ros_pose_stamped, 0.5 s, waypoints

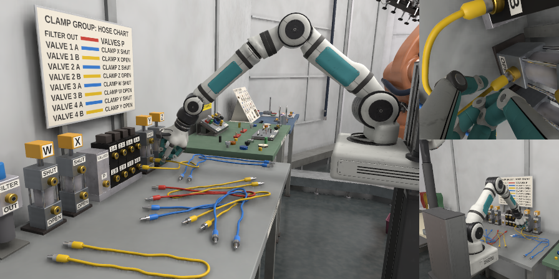R 765 145 57, 50 4 -86, 35 -92 16, 24, tips 0 -16 146, -20 7 93, 12 16 147, -14 19 147, 12 4 124. Base. Camera 123 1132 393, 40 -89 -22, -91 -42 1
pose: {position: {x: 0.7645, y: 0.1453, z: 0.0566}, orientation: {x: 0.945, y: 0.195, z: 0.260, w: 0.030}}
gripper: {position: 0.0240}
thumb: {thumb_x: 0.0000, thumb_y: -0.0160, thumb_z: 0.1465}
index: {index_x: -0.0199, index_y: 0.0068, index_z: 0.0934}
middle: {middle_x: 0.0117, middle_y: 0.0163, middle_z: 0.1465}
ring: {ring_x: -0.0140, ring_y: 0.0194, ring_z: 0.1467}
little: {little_x: 0.0122, little_y: 0.0036, little_z: 0.1245}
base: {forward: 0.0000, left: 0.0000, turn_left: 0.000}

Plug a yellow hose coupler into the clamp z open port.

pose: {position: {x: 0.7178, y: 0.1407, z: 0.0972}, orientation: {x: 0.940, y: 0.233, z: 0.246, w: 0.043}}
gripper: {position: 0.0246}
thumb: {thumb_x: 0.0000, thumb_y: -0.0165, thumb_z: 0.1470}
index: {index_x: -0.0200, index_y: 0.0067, index_z: 0.0939}
middle: {middle_x: 0.0121, middle_y: 0.0166, middle_z: 0.1467}
ring: {ring_x: -0.0142, ring_y: 0.0195, ring_z: 0.1467}
little: {little_x: 0.0127, little_y: 0.0036, little_z: 0.1240}
base: {forward: -0.0002, left: -0.0001, turn_left: 0.000}
